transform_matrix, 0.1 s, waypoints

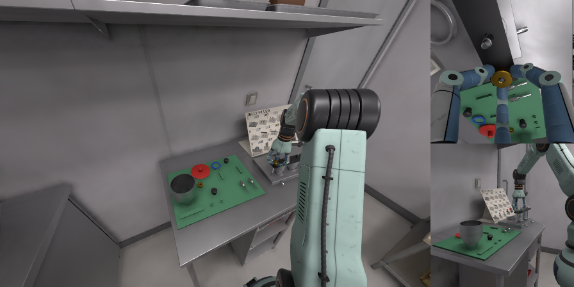R 366 -377 136, 0 0 -100, -54 84 0, 25, tips 0 -21 146, 18 10 146, -17 10 146. Base. Camera 48 167 665, 70 -39 -60, -49 -87 0
matrix: -0.842 -0.539 -0.001 0.366 -0.539 0.842 0.002 -0.377 0.000 0.002 -1.000 0.136; gripper: 0.025; thumb: 0.000 -0.021 0.146; index: 0.018 0.010 0.146; middle: -0.017 0.010 0.146
base: 0.000 0.000 0.000

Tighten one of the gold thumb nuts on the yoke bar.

matrix: -0.842 -0.539 -0.001 0.366 -0.539 0.842 0.002 -0.378 0.000 0.002 -1.000 0.136; gripper: 0.009; thumb: 0.000 -0.017 0.144; index: 0.013 0.007 0.143; middle: -0.011 0.007 0.143
